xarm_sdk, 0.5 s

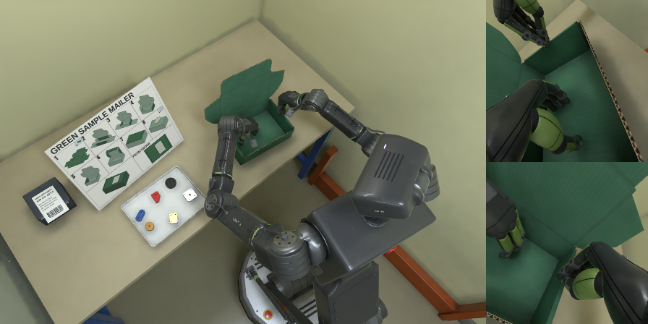R 560 -146 92, 0 5 -100, 99 11 1, 0, tips 15 50 121, 24 51 126, 4 48 124, -12 51 122, -27 53 109. L 552 13 24, 0 1 -100, -31 95 1, 58, tips 15 -10 125, 21 -83 125, 4 -83 125, -12 -84 121, -28 -86 109. Base. Camera -31 475 1280, 35 -28 -89, -48 -87 8
right.set_servo_cartesian([560.0, -146.1, 91.8, 179.6, -2.6, 96.4])
right.set_gripper_position(0)
right.move_thumb(14.9, 50.0, 120.7)
right.move_index(23.8, 51.1, 125.9)
right.move_middle(3.6, 48.5, 123.7)
right.move_ring(-12.2, 50.6, 121.7)
right.move_little(-27.5, 52.8, 109.4)
left.set_servo_cartesian([551.6, 13.0, 24.3, 179.7, 0.1, -161.7])
left.set_gripper_position(514)
left.move_thumb(15.2, -10.4, 124.8)
left.move_index(21.0, -83.4, 125.1)
left.move_middle(3.9, -83.5, 125.4)
left.move_ring(-12.4, -83.7, 121.5)
left.move_little(-27.8, -86.2, 109.2)
base.move(0.0, 0.0, 0.0)

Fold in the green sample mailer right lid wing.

right.set_servo_cartesian([573.7, -179.4, 117.3, 180.1, -2.5, 96.1])
right.move_thumb(18.6, 68.5, 111.0)
right.move_index(19.5, 34.9, 118.2)
right.move_middle(4.7, 43.0, 121.3)
right.move_ring(-12.2, 51.4, 121.7)
right.move_little(-27.1, 53.1, 109.4)
left.set_servo_cartesian([552.2, 12.4, 24.2, 179.6, 0.1, -161.7])
left.move_thumb(15.4, -10.2, 124.8)
left.move_index(20.9, -83.8, 125.6)
left.move_middle(3.9, -83.7, 125.5)
left.move_ring(-12.3, -83.6, 121.5)
left.move_little(-27.9, -86.1, 109.3)
base.move(0.0, -0.1, 0.0)
